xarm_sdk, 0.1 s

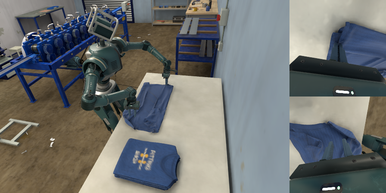R 321 -286 898, -6 -1 -100, -99 -12 6, 29. L 478 290 830, 0 -18 -98, -1 -98 18, 3. Base. Camera 751 -1270 1817, -25 77 -58, 96 26 -7
right.set_servo_cartesian([321.0, -286.5, 898.5, 176.5, 0.1, -83.3])
right.set_gripper_position(223)
left.set_servo_cartesian([478.4, 290.3, 829.5, 169.6, -0.2, -0.8])
left.set_gripper_position(23)
base.move(0.0, 0.0, 0.0)

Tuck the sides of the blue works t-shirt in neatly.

right.set_servo_cartesian([304.0, -275.3, 898.5, 175.2, -0.4, -81.0])
left.set_servo_cartesian([478.4, 290.3, 829.4, 169.6, -0.2, -0.8])
left.set_gripper_position(2)
